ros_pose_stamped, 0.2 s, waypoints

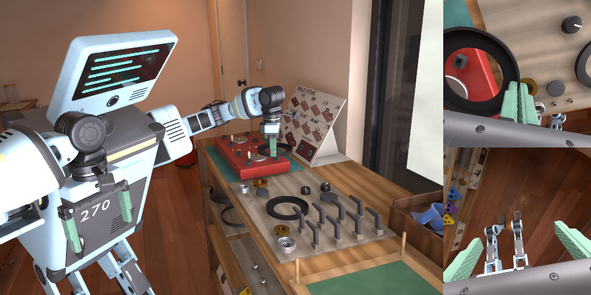R 352 -175 1110, 0 0 -100, 0 -100 0, 110. L 337 545 1025, 0 0 -100, 42 -91 0, 3. Base. Camera 929 -491 1479, -59 74 -33, 79 60 -8
right_pose: {position: {x: 0.3519, y: -0.1749, z: 1.1098}, orientation: {x: -1.000, y: 0.000, z: 0.000, w: 0.000}}
right_gripper: {position: 0.1100}
left_pose: {position: {x: 0.3369, y: 0.5452, z: 1.0248}, orientation: {x: 0.977, y: 0.214, z: -0.001, w: 0.001}}
left_gripper: {position: 0.0030}
base: {forward: 0.0000, left: 0.0000, turn_left: 0.000}

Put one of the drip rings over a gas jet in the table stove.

right_pose: {position: {x: 0.3511, y: -0.1741, z: 1.1105}, orientation: {x: -1.000, y: 0.000, z: 0.000, w: 0.000}}
left_pose: {position: {x: 0.3137, y: 0.5598, z: 1.0256}, orientation: {x: 0.959, y: 0.282, z: -0.001, w: 0.001}}
left_gripper: {position: 0.0000}
base: {forward: 0.0000, left: -0.0001, turn_left: 0.001}
